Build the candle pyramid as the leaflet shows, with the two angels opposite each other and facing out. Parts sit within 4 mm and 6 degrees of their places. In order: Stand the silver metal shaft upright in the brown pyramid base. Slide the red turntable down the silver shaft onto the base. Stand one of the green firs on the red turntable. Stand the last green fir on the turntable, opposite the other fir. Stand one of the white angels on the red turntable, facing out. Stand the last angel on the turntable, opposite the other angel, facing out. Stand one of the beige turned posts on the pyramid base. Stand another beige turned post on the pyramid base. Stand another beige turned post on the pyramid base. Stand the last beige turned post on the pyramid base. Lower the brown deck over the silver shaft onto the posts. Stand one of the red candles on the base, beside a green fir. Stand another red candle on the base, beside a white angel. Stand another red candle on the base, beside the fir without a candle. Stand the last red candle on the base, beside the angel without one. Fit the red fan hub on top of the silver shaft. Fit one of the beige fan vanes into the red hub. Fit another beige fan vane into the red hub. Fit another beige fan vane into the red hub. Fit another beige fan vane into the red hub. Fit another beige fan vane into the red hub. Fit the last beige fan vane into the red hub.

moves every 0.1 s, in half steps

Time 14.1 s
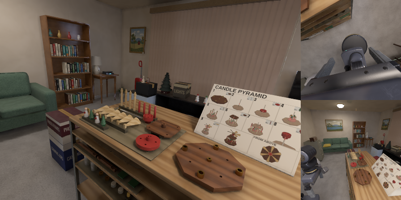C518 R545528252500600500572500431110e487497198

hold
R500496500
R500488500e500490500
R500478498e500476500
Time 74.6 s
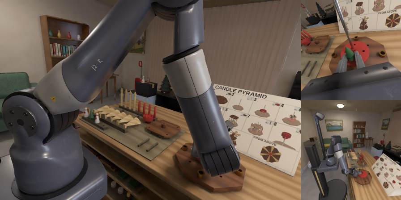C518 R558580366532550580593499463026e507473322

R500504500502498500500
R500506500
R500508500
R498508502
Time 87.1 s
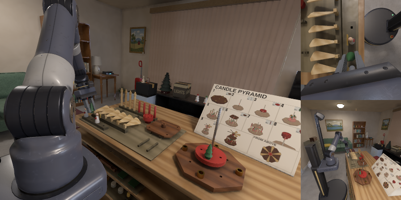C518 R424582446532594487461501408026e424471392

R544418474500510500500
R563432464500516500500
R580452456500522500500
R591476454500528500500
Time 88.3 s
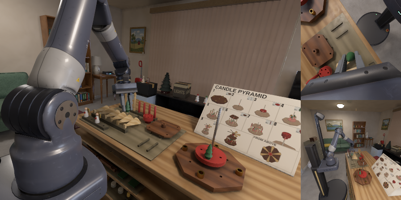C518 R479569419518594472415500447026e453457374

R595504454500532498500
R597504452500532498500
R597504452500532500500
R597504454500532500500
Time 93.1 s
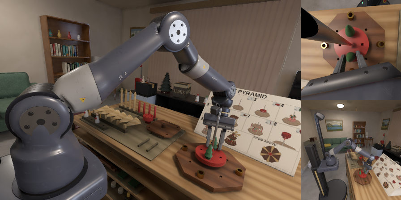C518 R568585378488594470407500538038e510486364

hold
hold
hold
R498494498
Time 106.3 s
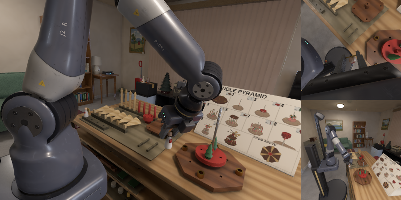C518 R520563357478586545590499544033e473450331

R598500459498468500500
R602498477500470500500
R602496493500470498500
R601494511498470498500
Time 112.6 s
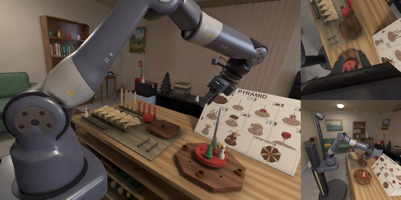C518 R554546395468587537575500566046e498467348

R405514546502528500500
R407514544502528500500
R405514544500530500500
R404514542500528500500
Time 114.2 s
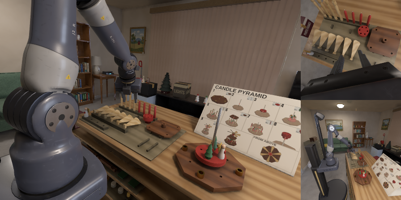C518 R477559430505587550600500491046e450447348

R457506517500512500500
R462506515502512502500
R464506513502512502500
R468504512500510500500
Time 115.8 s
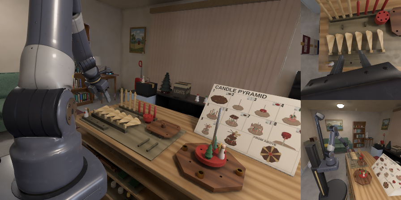C518 R441566445523587544589499454046e436452364

R412518539502526500500
R412522541500522502500
R418524538500516502500
R435522532502510500500
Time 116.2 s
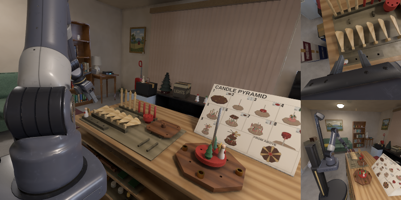C518 R422570454530587540580500440046e425459376

R452522524
R469520518500502502500
R482516512
R489514505
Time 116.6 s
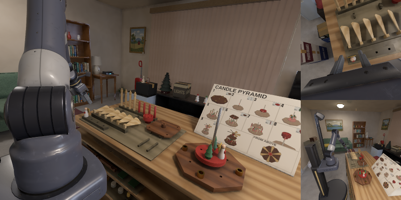C518 R414575459531587539578500438046e420464381

R496512501
R500508500
hold
hold
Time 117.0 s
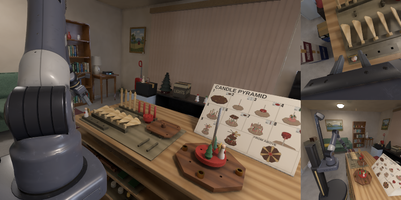C518 R413577459531587539579500438046e419465383

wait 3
R503498496
hold
R502500498
hold
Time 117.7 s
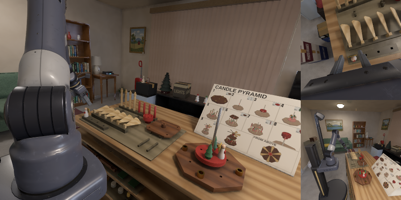C518 R414577459531587539579500438046e419465382

hold
hold
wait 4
R502512498
R502528498
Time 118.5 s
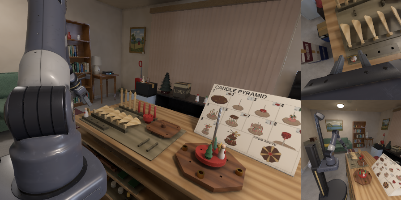C518 R414579459531587539579500438046e419465383

R500536498
R500534498
R502526498
R502520498
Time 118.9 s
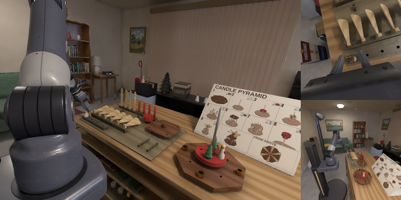C518 R414585459531587539579500438046e417469387

R500514498
R500512498
hold
hold
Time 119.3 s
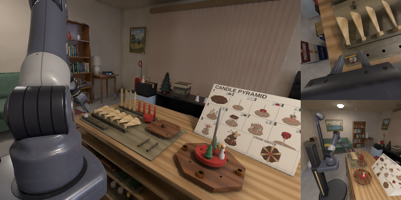C518 R414588459531587539579500438046e416470388

hold
R500498498500500500483
hold
hold
hold
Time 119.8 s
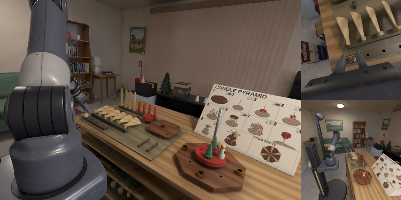C518 R414588459531587539579500438034e416470388

hold
hold
R502494498
R502486498
R504476497
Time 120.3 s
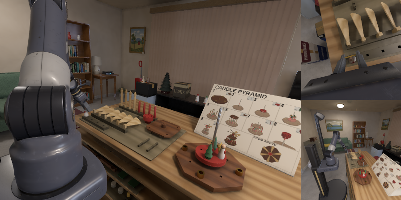C518 R414586459531587539579500438033e417470388

R507468495
R520466488
R539468477500504500500
R563472464500510500500
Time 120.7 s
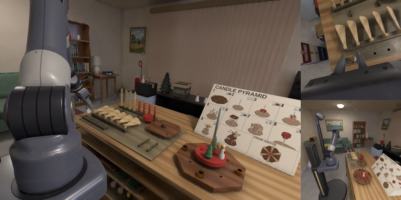C518 R420579455531587539577500437033e420465383

R583480455500518500500
R594486448500524500500
R598488444500530498500
R598490444500532498500
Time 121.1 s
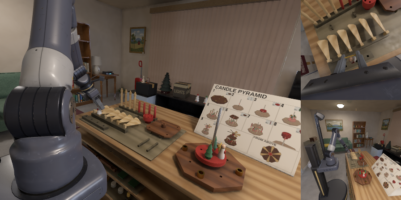C518 R440576444538586532564500423033e429459377

R596492444500532500500
R598490442500534500500
R598490442498534500500
R596490442498534500500
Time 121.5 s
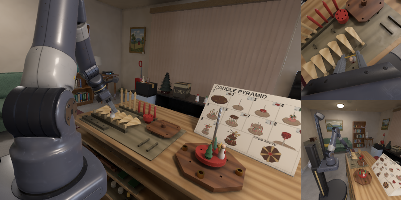C518 R461575432545587521543500410033e438455372

R596490442500534498500
R596492444500532498500
R598492444500532500500
R596490444500532500500
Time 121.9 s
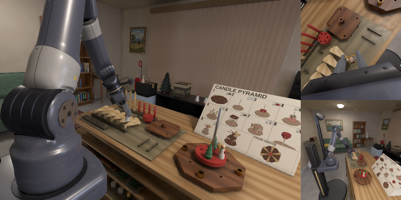C518 R483573420548587510519501402033e446453367

R594490444500532498500
R596490442500534498500
R596490442498534498500
R596490442498532500500
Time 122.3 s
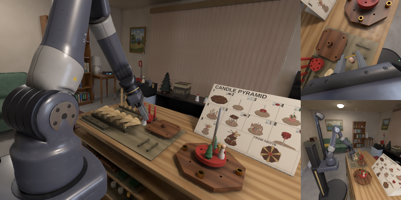C518 R503571407550587497494500400033e454452364

R594492444500532500500
R594492446500532498500
R594492444500534498500
R594490444500534500500
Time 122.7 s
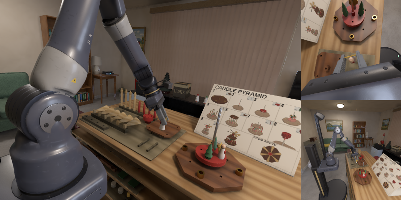C518 R521570397548587487473500404033e463453361

R594490444500532500500
R594490446498532498500
R594490446498532498500
R590496447500526500500
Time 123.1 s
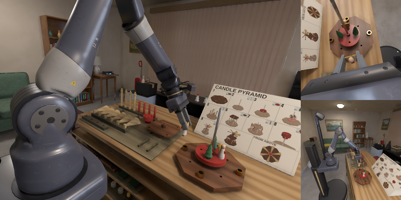C518 R544568383542587474448500415033e474456360

R585502451500520500500
R572506459500512498500
R550514472500506498500
R528520484
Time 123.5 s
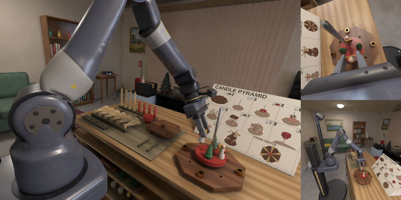C518 R558570376540587471441500419033e483460359

R513520492
R503518496
R500514500
R500510500
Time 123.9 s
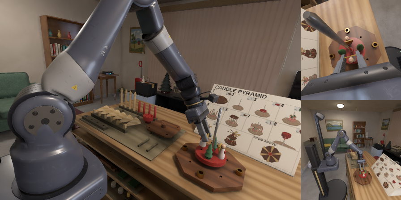C518 R559574375540587471441501419033e486462360

hold
hold
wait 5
R496498499
hold
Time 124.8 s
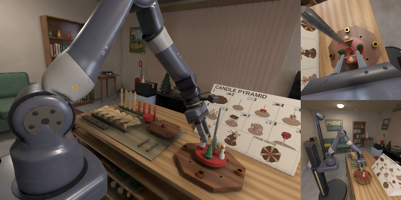C518 R559574375540587471441501419033e487462360

hold
hold
R498502500
R498504500498502500500
R498504500498504500500
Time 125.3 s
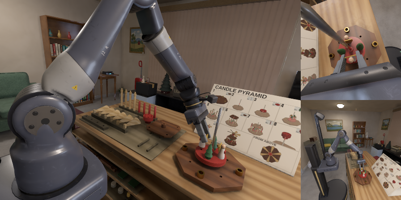C518 R558575375540587470440500420033e487463360

R498508500500502500500
R498510498
R498510498
R498510498
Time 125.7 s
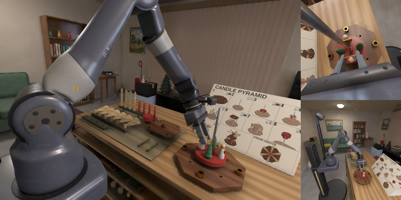C518 R558577375540587470440500420033e488464361

R500510498
R500506498
R500502500
R498500500
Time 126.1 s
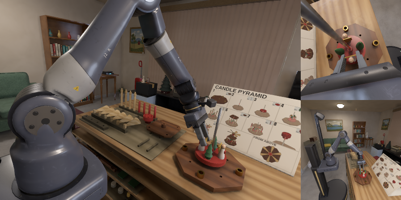C518 R558579375540587470440500420033e489465362

hold
hold
hold
R500498498500500500514
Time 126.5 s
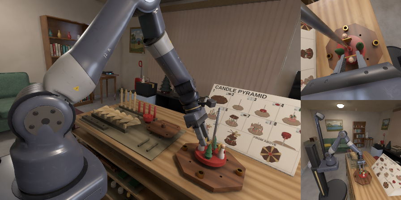C518 R558579375540587470440500420033e489465362

R500498498500500500509
hold
hold
R498496500
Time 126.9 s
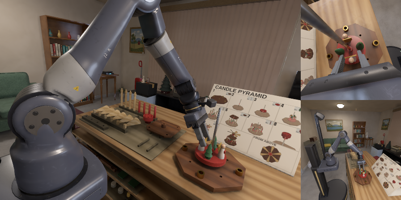C518 R558579375540587470440500420042e489465362

R498488500
R498478500
R500470500
R498462502
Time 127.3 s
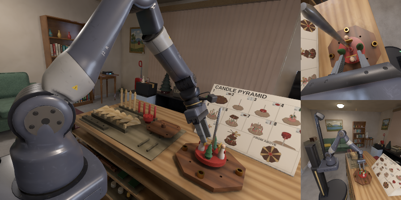C518 R558573376540587470440500420042e487463360

R493456509
R482456526500496500500
R465462552502488502500
R452472570504480503500
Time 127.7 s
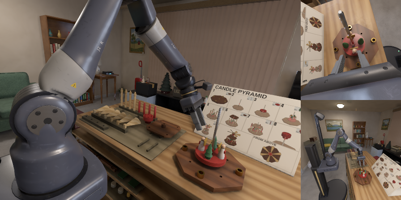C518 R554566382541587472443500418042e480459360

R450482576503472504500
R452488576503466506500
R452492572503464506500
R452492572503464506500
